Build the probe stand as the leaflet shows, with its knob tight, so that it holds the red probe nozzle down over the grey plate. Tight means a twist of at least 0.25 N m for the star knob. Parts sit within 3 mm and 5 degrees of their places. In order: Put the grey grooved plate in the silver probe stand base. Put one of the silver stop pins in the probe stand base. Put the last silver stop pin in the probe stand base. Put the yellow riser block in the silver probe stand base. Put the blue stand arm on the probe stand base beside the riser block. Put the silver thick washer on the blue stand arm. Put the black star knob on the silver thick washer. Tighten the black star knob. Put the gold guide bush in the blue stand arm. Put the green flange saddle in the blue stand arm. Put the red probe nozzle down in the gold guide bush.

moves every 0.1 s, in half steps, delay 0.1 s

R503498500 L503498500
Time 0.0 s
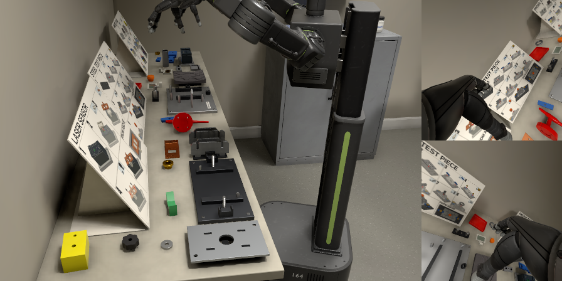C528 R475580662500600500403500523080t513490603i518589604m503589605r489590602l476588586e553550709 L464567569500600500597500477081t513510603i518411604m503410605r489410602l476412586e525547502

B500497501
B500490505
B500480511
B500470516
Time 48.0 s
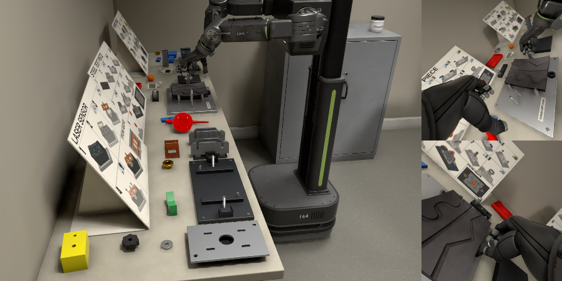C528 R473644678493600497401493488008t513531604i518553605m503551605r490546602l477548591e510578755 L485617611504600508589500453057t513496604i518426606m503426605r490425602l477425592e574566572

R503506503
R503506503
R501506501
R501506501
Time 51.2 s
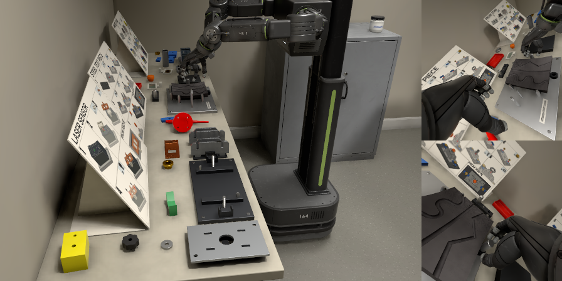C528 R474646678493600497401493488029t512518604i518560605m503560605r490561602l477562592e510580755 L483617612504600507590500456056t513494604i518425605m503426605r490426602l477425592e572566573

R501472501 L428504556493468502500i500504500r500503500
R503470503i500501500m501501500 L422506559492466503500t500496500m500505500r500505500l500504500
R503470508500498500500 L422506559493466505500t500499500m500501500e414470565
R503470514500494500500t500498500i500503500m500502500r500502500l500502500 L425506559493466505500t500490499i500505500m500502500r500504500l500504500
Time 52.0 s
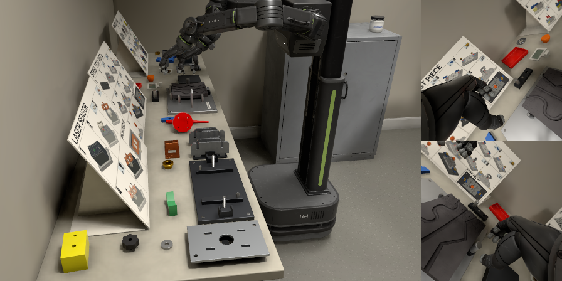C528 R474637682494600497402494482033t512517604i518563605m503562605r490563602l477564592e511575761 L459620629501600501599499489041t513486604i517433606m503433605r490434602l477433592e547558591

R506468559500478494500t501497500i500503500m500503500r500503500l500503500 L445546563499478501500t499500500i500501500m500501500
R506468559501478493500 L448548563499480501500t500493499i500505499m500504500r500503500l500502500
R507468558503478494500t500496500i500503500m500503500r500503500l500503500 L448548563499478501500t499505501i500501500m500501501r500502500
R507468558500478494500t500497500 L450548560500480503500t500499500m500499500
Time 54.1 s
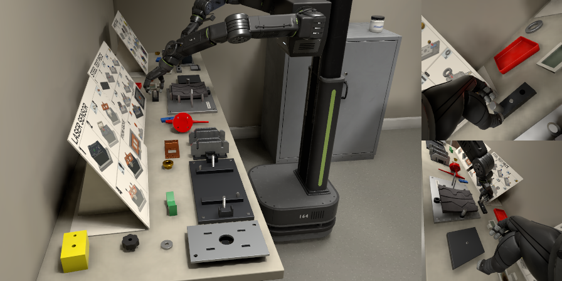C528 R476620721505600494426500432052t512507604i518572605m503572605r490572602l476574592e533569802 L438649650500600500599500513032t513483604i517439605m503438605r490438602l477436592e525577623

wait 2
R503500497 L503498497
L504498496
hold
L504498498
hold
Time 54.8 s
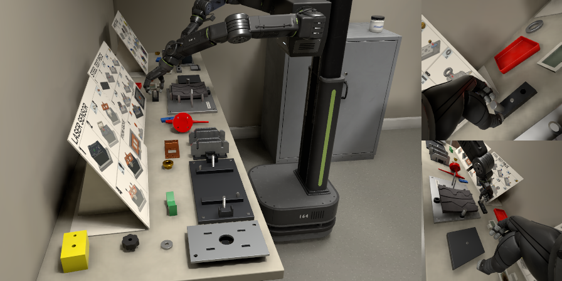C528 R476620721505600494426500432052t512507604i518572605m503572605r490572602l476574592e532569802 L438649650500600500599500513032t513483604i517439605m503438605r490438602l477436592e526577622

hold
Lt500496500i500504500m500505500r500505500l500505500
hold
Lt500496500i500504500r500505500l500505500
Lt500497500i500504500m500505500r500505500l500505500
Lt500497500i500504500m500505500r500505500l500505500
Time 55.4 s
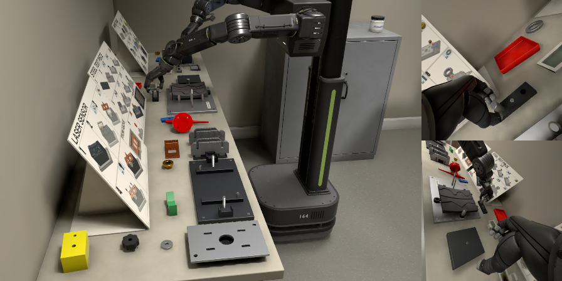C528 R476620721505600494426500432052t512507604i518572605m503572605r490572602l476574592e532569802 L438649650500600500599500513024t513479604i517442605m503443605r490443602l477441592e526577622

Lt500497500i500504500r500505500l500505500
Lt500497500i500504500m500505500r500505500l500505500
Lt500497500i500504500m500505500r500505500l500505500
Lt500496500i500504500m500505500r500505500l500505500
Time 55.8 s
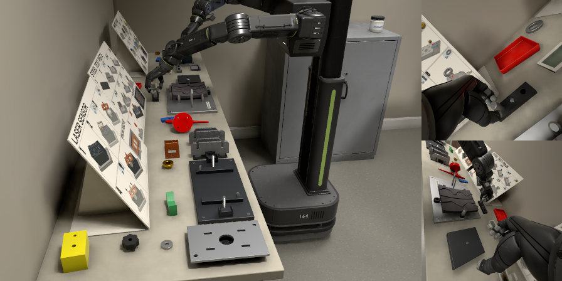C528 R476620721505600494426500432052t512507604i518572605m503572605r490572602l476574592e532569802 L438649650500600500599500513016t513476604i517447605m504448605r490448602l477447592e526577622

Lt500496500i500505500m500505500r500505500l500505500
Lt500501500i501500500m500505500r500505500l500505500
Lt500495499i500503499m500501499r500503500
Lt501487496i500506498m500502498
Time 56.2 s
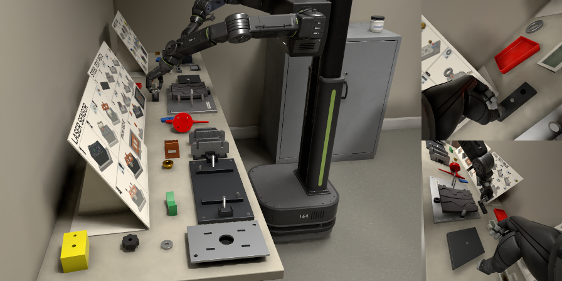C528 R476620721505600494426500432052t512507604i518572605m503572605r490572602l476574592e532569802 L438649650500600500599500513011t513475605i518450606m503453606r490454602l476453592e526577622

Lt501486496i499506498m500501498
hold
Li499509497m500504498r500501500l500501500
hold
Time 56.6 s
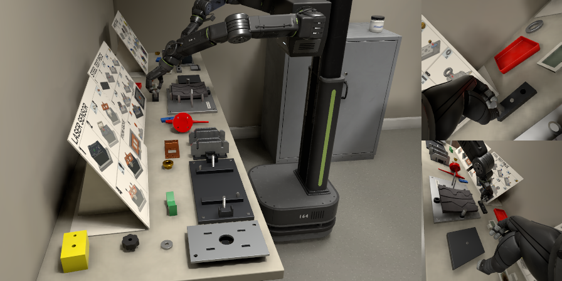C528 R476620721505600494426500432052t512507604i518572605m503572605r490572602l476574592e532569802 L438649650500600500599500513009t513472604i518449606m503452605r490456602l476455592e526577622

hold
L504496498
L504492498
L504488498
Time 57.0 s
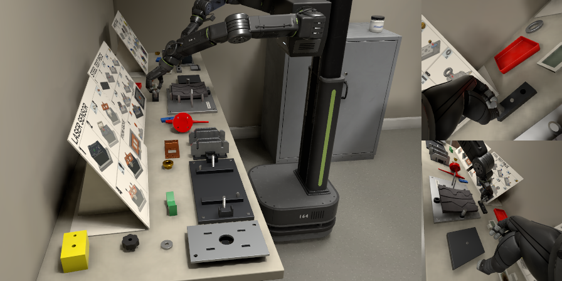C528 R476620721505600494426500432052t512507604i518572605m503572605r490572602l476574592e532569802 L438649650500600500599500513009t513472604i518449605m503453605r490457602l476456592e526577622

L503484500
L503480500
L504478498
L504474498t501487496i500509497m501504499
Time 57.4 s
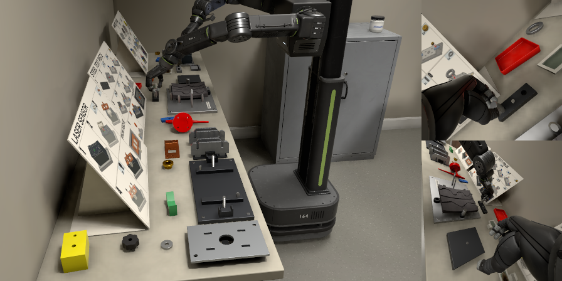C528 R476620721505600494426500432052t512507604i518572605m503572605r490572602l476574592e532569802 L438647650500600500599500513009t513472604i518449605m503453605r490457602l476456592e526576622

L504470498t501486495i500510496
L506460500t501484494i499511496m501505498
L508452500
L514448499
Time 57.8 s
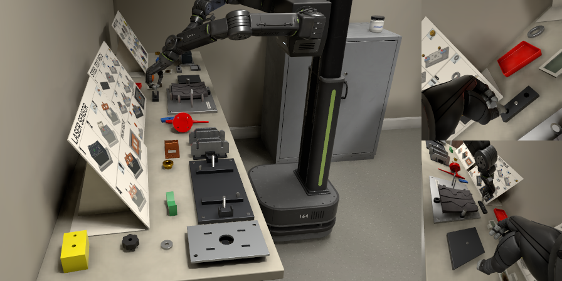C528 R476620721505600494426500432052t512507604i518572605m503572605r490572602l476574592e532569802 L438643650500600500599500513008t513472604i518450605m503453605r490457602l476456592e526573621

L524452500
L544464505
L567480512
L584492514
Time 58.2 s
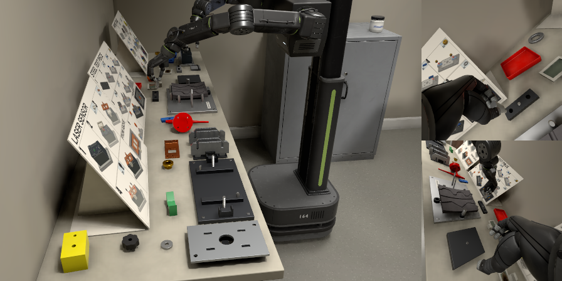C528 R476620721505600494426500432052t512507604i518572605m503572605r490572602l476574592e532569802 L442635650500600500599500513008t513472604i517449605m503453605r490457602l476456592e528567617

L593496514e527478452
L596498514
L596498514
L594498515
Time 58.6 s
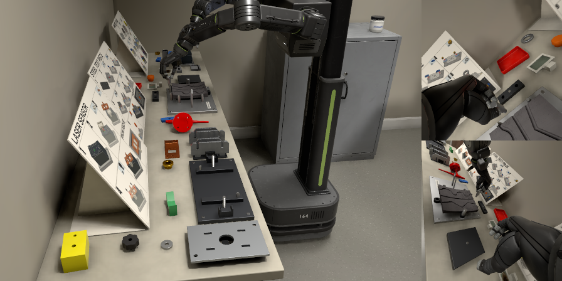C528 R476620721505600494426500432052t512507604i518572605m503572605r490572602l476574592e532569802 L455634653499600500599501513008t513472604i517449605m503453605r490457602l476456592e533562609

L594498515
L594498515e521482473
L594500515
L594498515
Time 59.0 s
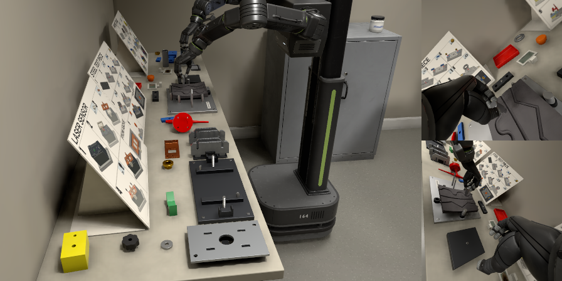C528 R476620721505600494426500432052t512507604i518572605m503572605r490572602l476574592e532569802 L469633655499600500599501513008t513472604i517449605m503453605r490457602l476456592e538559602

L594500515
L593498514e518490484
L590500514
L576506512
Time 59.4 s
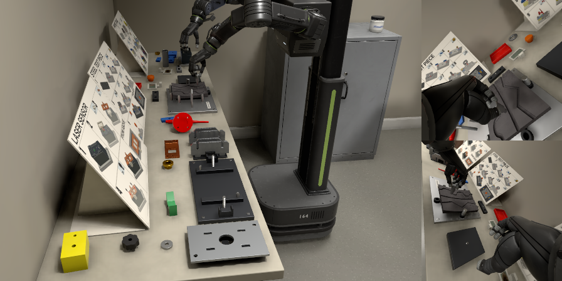C528 R476620721505600494426500432052t512507604i518572605m503572605r490572602l476574592e532569802 L486633658499600500599501513008t513472604i517449605m503453605r490457602l476456592e541557599

L556516510
L533526506
L514534502
L504532501
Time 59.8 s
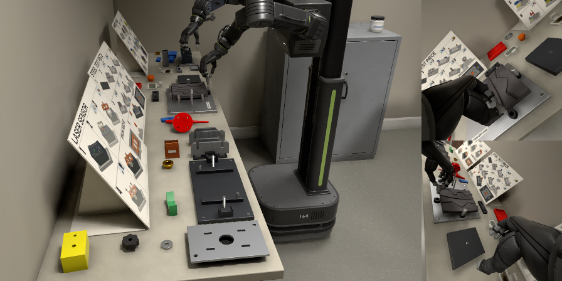C528 R476620721505600494426500432052t512507604i518572605m503572605r490572602l476574592e532569802 L496635659499600500599501513008t513472604i517449605m503453605r490457602l476456592e542558597

L500526500e489512509
hold
L503506500
Lt501485495i500512495
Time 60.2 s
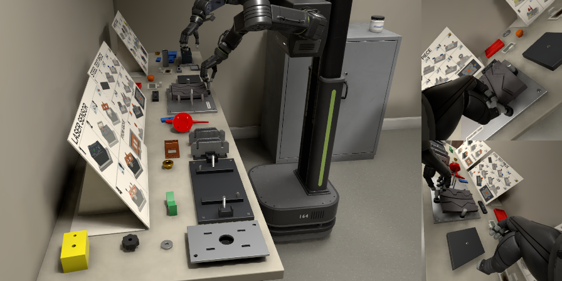C528 R476620721505600494426500432052t512507604i518572605m503572605r490572602l476574592e532569802 L496640660500600500599500513008t513472604i517449605m503453605r490457602l476456592e540560598

hold
hold
hold
hold
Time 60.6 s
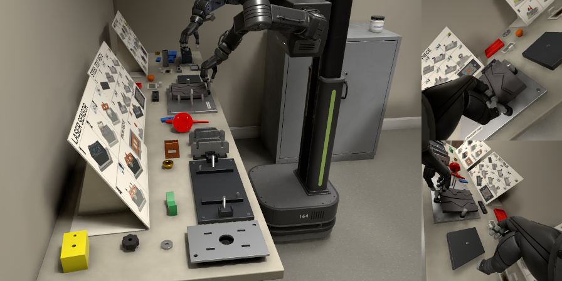C528 R476620721505600494426500432052t512507604i518572605m503572605r490572602l476574592e532569802 L496640660500600500599500513008t513472604i519450605m504453605r490457602l476456592e540560598

L500498500
hold
hold
hold
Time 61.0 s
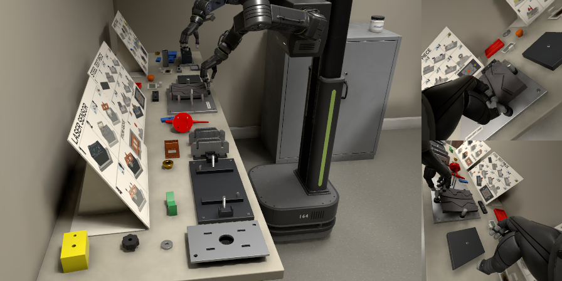C528 R476620721505600494426500432052t512507604i518572605m503572605r490572602l476574592e532569802 L496640660500600500599500513008t512472604i519450605m504453605r490457602l476456592e540560599

L501500499t503484494i498511496
hold
L499500499
L497500500
hold
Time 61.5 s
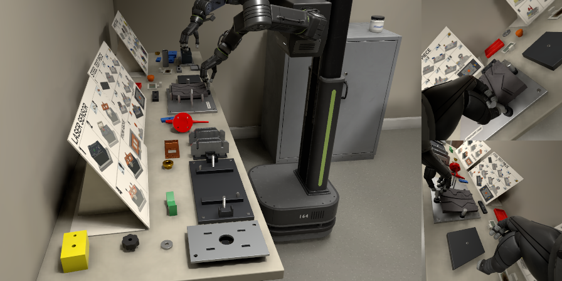C528 R476620721505600494426500432052t512507604i518572605m503572605r490572602l476574592e532569802 L496641660500600500599500513008t513472604i517450605m504453605r490457602l476456592e540561599

L500502500
L500504500t501485495
L501506499
L503506500
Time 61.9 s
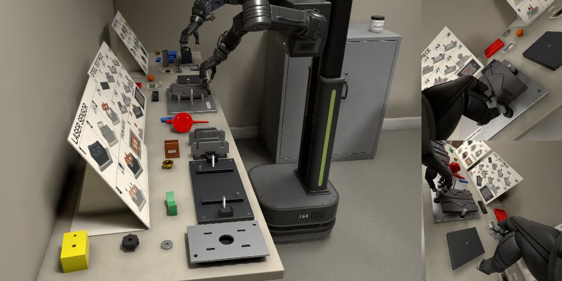C528 R476620721505600494426500432052t512507604i518572605m503572605r490572602l476574592e532569802 L495641660500600500599500513008t513472604i517449605m504453605r490457602l476456592e540561599

L503506500
L503506500
L503506500
L503508500
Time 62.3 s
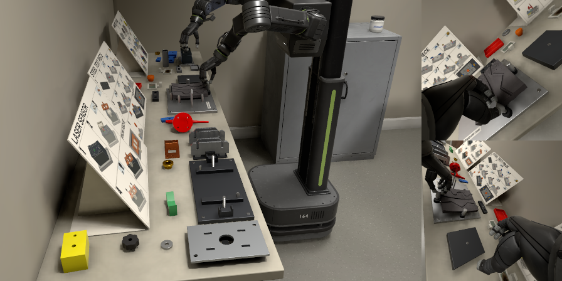C528 R476620721505600494426500432052t512507604i518572605m503572605r490572602l476574592e532569802 L495642660500600500599500513008t513472604i517450605m504453605r490457602l476456592e539562599

L501508499
L501506499
L501506499
L503506500
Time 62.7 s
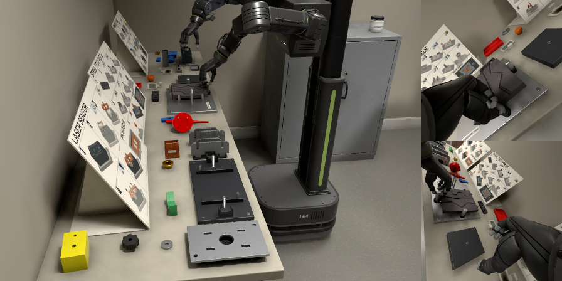C528 R476620721505600494426500432052t512507604i518572605m503572605r490572602l476574592e532569802 L495644660500600500599500513008t513472604i517450605m504453605r490457602l476456592e539563599

L503506500
L503506500
L503506500
L503506500
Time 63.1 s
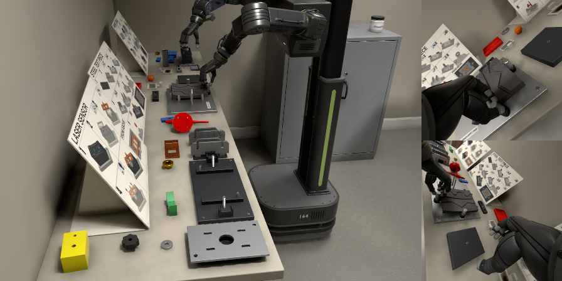C528 R476620721505600494426500432052t512507604i518572605m503572605r490572602l476574592e532569802 L495645660500600500599500513008t513472604i517450605m504453605r490457602l476456592e539564599

hold
L501498499
hold
hold
hold
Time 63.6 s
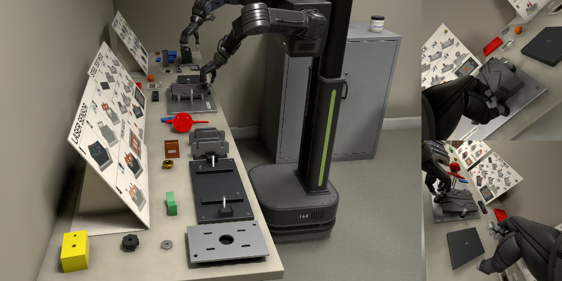C528 R476620721505600494426500432052t512507604i518572605m503572605r490572602l476574592e532569802 L495645660500600500599500513008t513472604i517450605m504453605r490457602l476456592e539564599

hold
hold
L503498500t501488496i500510497m500504498
Lt500495499i500504499m500502499
Lt500501500i500499500m500499500
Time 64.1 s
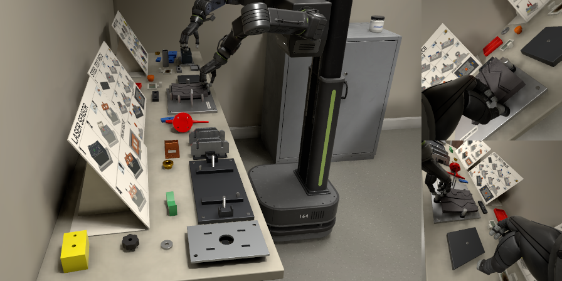C528 R476620721505600494426500432052t512507604i518572605m503572605r490572602l476574592e532569802 L495645660500600500599500513008t513472604i517450605m504453605r490457602l476456592e539564599

Lt500501500r500498500l500498500
Lt500502500i499498500m500498500r500497500l500497500
Lt500502500i500498500m500497500r500496500l500496500
Lt500505500i500495500m500493500r500494500l500494500
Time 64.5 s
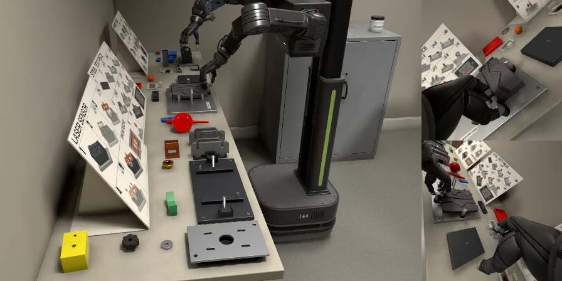C528 R476620721505600494426500432052t512507604i518572605m503572605r490572602l476574592e532569802 L495645660500600500599500513012t513474604i517448606m503451605r490455602l476454592e539564599

Lt500505500i500495500m500492500r500492499l500490500
Ri500501500l500501500 Lt500503500m500493500r500492500
R499498513500502500500 L501496499i500499500r500492500l500492500
R496494529501506501500t500499500i500502500m500502500r500501500 L501494499
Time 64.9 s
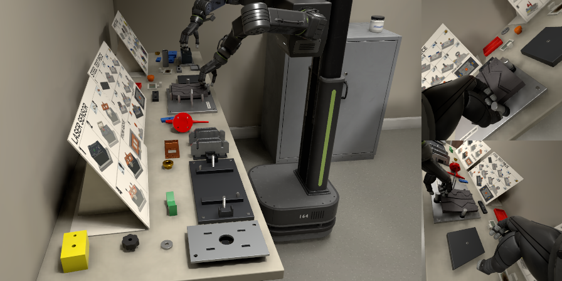C528 R476620721505600494426500432052t512507604i518572605m503572605r490572602l476574592e532569802 L495645660500600500599500513023t513479604i517443606m503444605r490448602l476445592e539564599

R488492554501512501500i500501500 L500490500
R482490576503516503500t500498500i500501500l501501500 L501486501l501499500
R479490592504520501500i500501500r500502500 L501484501
R478490596504520501500m500501500 L503482500
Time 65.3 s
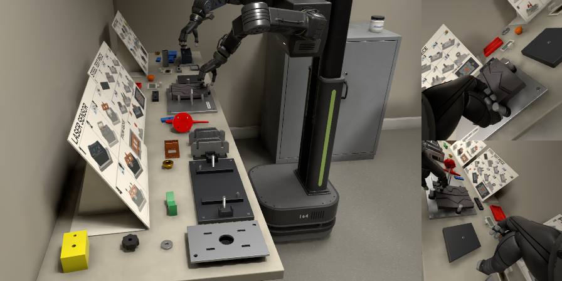C528 R474619728504600494423499436055t512506604i518573605m503574605r490573602l476575592e536570805 L495644660500600500599500513024t513479604i517443606m503442605r490442602l476441592e539563599

R479490597504520501500t500498500i500502500r500502500l500501500 L501482499
R478492599506520503500e537502528 L501482499
R478490599506520503500t500498500i500502500m500502500r500502500l500502499 L501484499
R476490597506520503500 L501484499
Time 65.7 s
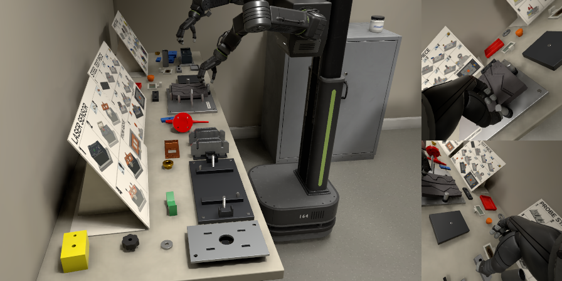C528 R470618745503600496416500446058t512504604i518575605m503574605r490575602l477576591e543571811 L495641660500600500599500513024t513479604i517443606m503442605r490442602l477441592e540562598

R476490597504522501500t500498500i500502500m500502500r500502500l500502499 L501484499
R478490596503522503500i500501500l500501500 L503482497t500501500i500498500m500499500r500498500l500498500
R478488596503522503500t500498500i500502500m500502501r500502500l500502500 L501480493t500502500m500498500r500497500
R480490596506520503500i500501500 L502476486t500501500m500499500r500498500
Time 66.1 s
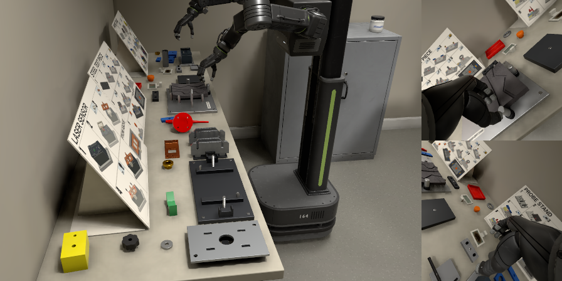C528 R465616761502600497410500456061t512502604i518577605m503576605r489577602l477578590e548572815 L495639660500600500599500513024t513479604i517443606m503442605r490442602l477440592e540560598

R479490597506520503500t500498500i500502500m500502500l500501499 L500474479t500504500i500496500m500496500r500496500l500496500
R476494597506520503500r500501500 L499474475t500501500i500499500m500499500r500499500l500499500
R472502593503520503500m500501500r500501500 L496474472t500506500i500495500m500495500r500495500l500495500
R467516589501520501500t500499500i500501500m500501500l499503499 L494472473t500501500i500499500m500499500r500499500l500499500
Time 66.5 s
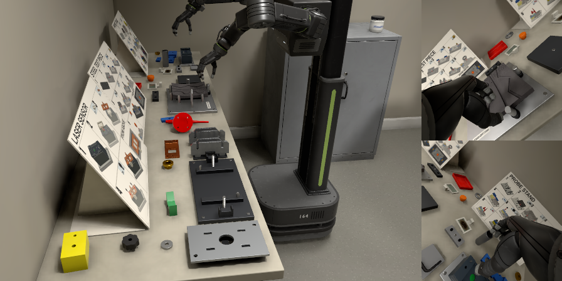C528 R461615778500600500406500467065t512500604i518578605m503578605r489579602l477577591e552573817 L495635657500600500599500513030t513482604i517439606m503439605r490438602l477437592e543558595

R463524588501520501500r500501500 L496472475t500506500i500494500m500494500r500494500l500494500
R463530588501522501500t500499500i500501500m500501500r500501500l499504499e483500490 L497472473t500501500i500499500m500499500r500499500l500499500
R462530587501522501500l500502499 L497472473t500506500i500494500m500494500r500494500l500495500e525486485
R462530587501520501500t500499500i500501500m500501500r500501500 L497472473t500501500i500499500m500499500r500499500l500499500
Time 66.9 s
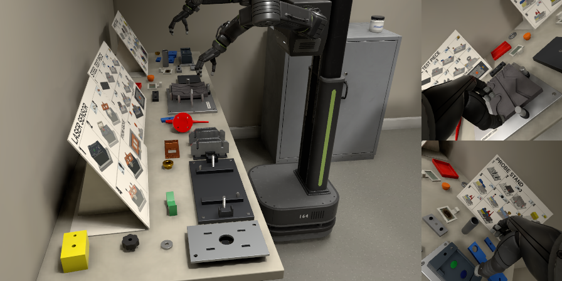C528 R455619793500600500402500478067t512499604i518579605m503579605r489580602l477580590e551574816 L494630653500600500599500513038t513486604i517435606m503435605r490434602l477433592e547556592

R460528588501520501500 L497472473t500506500i500494500m500494500r500494500l500494500
R460530588501520501500i500501500m500501500r500501500l500503499 L497472473t500501500i500499500m500499500r500499500l500499500
R460530585501520501500 L497474473t500507500i500494500m500494500r500494500l500494500
R460530583503520500500 L497472473t500502500i500499500m500499500r500499500l500498500
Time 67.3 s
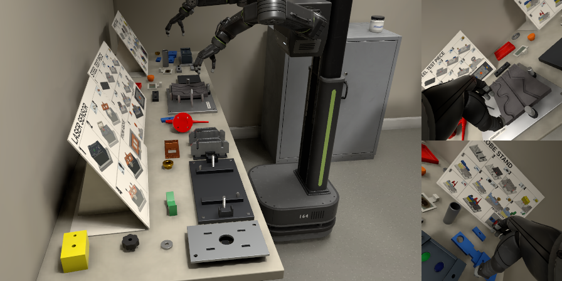C528 R449624808500600500401500490069t512498604i518580605m503580605r489580602l477579590e546575813 L493626649500600500599500513047t512490604i517431606m503431605r490430602l477428592e551554589

R469538564503516500500 L497472473t500507500i500494500m500494500r500494500l500495499
R479552538 L497472473t500502500i500499500m500499500r500499500l500499500
R490564517 L499472475t500507500i500493500m500493500r500494500l500495498
R492568506 L499474475t500502500i500498500m500498500r500498500l500498499
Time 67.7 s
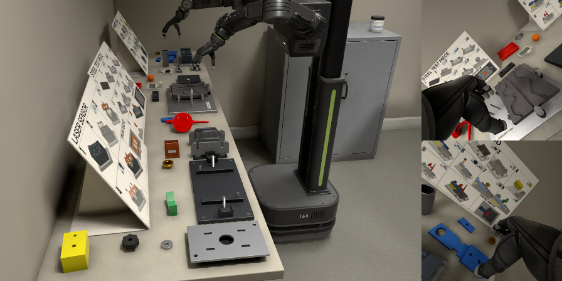C528 R443630820501600500400501499070t512498604i518581605m503581605r489581602l477582589e539578808 L492621644500600500599500513056t512495605i517427606m503426605r490426602l477424591e555553586

R496562504 L499476477t500507500i500493500m500493500r500493500l500495498
R497550500 L499482480
R500530500 L499488486
hold
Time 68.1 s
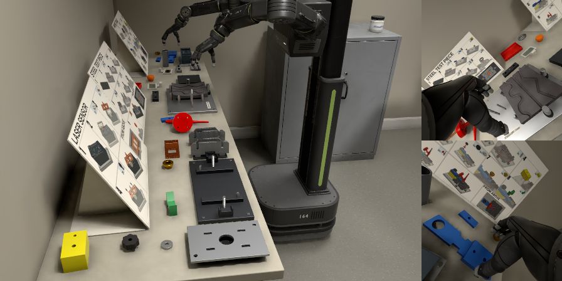C528 R441641822501600500400501500070t512498604i518581605m503581605r489581602l477582589e536583806 L492617641500600500599500513068t512501605i517420606m503421606r490420602l477421590e559552584

R501502499
hold
hold
hold
hold
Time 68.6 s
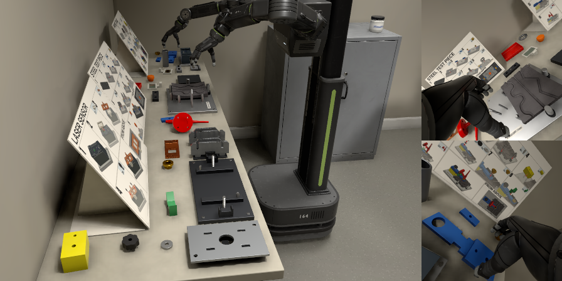C528 R441643821500600501400500500070t512498604i518581605m503581605r489581602l477582589e535584805 L491617640500600500599500513071t512503605i517419606m503419605r490419602l476419589e559552584

hold
R503496497
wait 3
R504504498l500499500
R504514498t500501500i500499500r500499500l500499501
R504528498m500499500
R503538497500500503500t500502500i500498500m500498500r500498500l500499501
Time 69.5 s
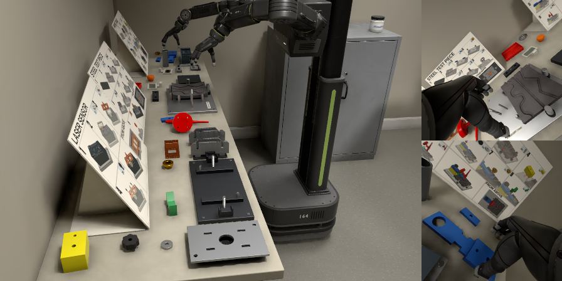C528 R441645821500600501400500500069t512499604i518580605m503581605r489581602l477581589e535585805 L491617640500600500599500513071t512503605i517419606m503419605r490419602l476419589e559552584

R503542497t500505500i500497500
R503542497t500502500i500498500m500498500l500501500
R503536497t500504500i500498500r500499500l500499501
R503528497t500499500r500499500
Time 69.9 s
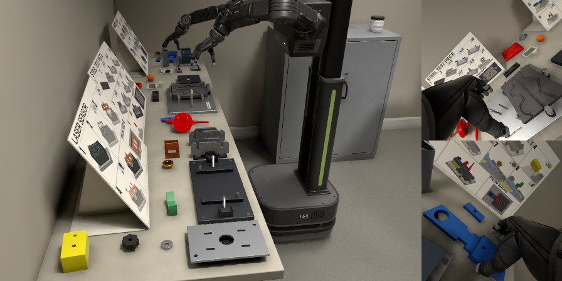C528 R441652821499600501400499500063t512502604i518578605m503579605r489579602l477580590e534588804 L491617640500600500599500513071t512503605i517419606m503419605r490419602l476419589e559552584

R503518497m500499500
R504512498
hold
hold
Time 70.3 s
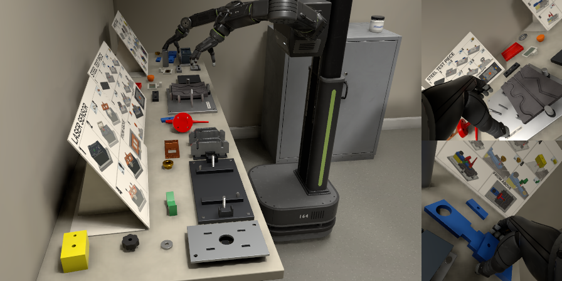C528 R441655821499600501400499500063t512502605i518577605m503578605r489578602l477578591e533591803 L491617640500600500599500513071t512503605i517419606m503419605r490419602l476419589e559552584

hold
R503498497t500503500i500497500m500497500r500498500l500497501
Rt500505500i500495500m500495500r500496500l500495501
Ri500495500m500495500r500496500l500495501
Rt500505500i500495500m500495500r500496500l499497500
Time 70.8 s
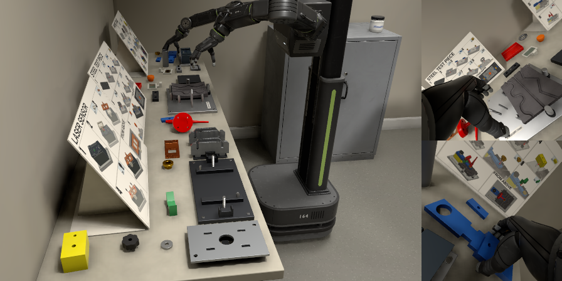C528 R441656821499600501400499500057t512504605i518573605m503574605r489576602l478572592e533591802 L491617640500600500599500513071t512503605i517419606m503419605r490419602l476419589e559552584

Rt500504500i500495500m500495500r500495500l499500499
Rt500504500i500495500m500495500l499501499
Rt500504500i500495500m500495500r500495500l499502498
Rt500499500i500499500m500495500r500495500
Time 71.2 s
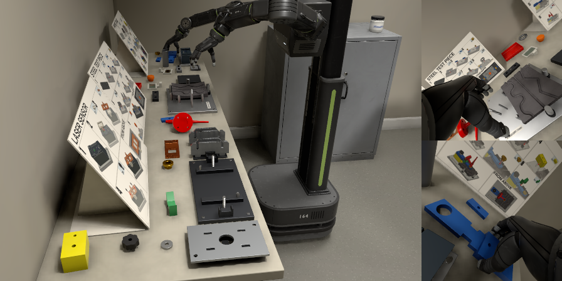C528 R441656821499600501400499500048t512508605i518569605m503569605r490571602l478568593e533591802 L491617640500600500599500513071t512503605i517419606m503419605r490419602l476419589e559552584

Rt500506500i500497500m500499500r500493500l500498498
Rt501520497i500491499m500496499l500496499
Rt502533493i499485498m500494499r500496499
Rt503535491i499483497m500492498r500495499
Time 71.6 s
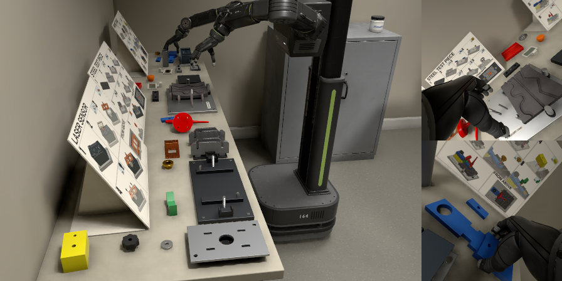C528 R441656821499600501400499500045t513509604i518567605m503567605r489567603l477566592e533591802 L491617640500600500599500513071t512503605i517419606m503419605r490419602l476419589e559552584

Rt502535491i499481496m501490498l500497500
Ri500480496
hold
hold
R501492499
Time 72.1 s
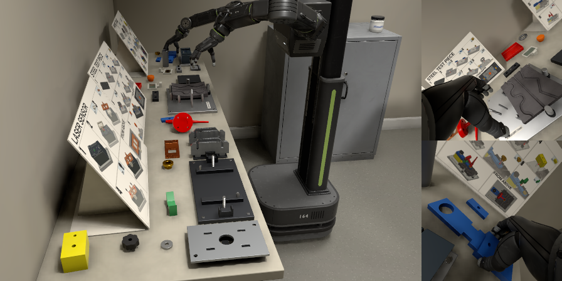C528 R441656821499600501400499500044t513510605i517567605m504567605r489567602l477563592e533591802 L491617640500600500599500513071t512503605i517419606m503419605r490419602l476419589e559552584

R503486500
R503478500e499484501
R504470498
R504460498
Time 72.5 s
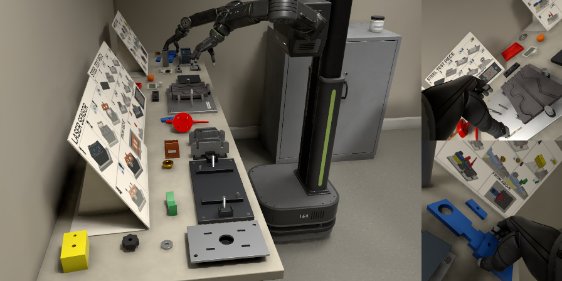C528 R441655821499600501400499500044t513510605i518567605m504567605r489567602l477563592e534590803 L491617640500600500599500513071t512503605i517419606m503419605r490419602l476419589e559552584

R506446497
R506432497
R507420498t500534490r501495499
R506412500
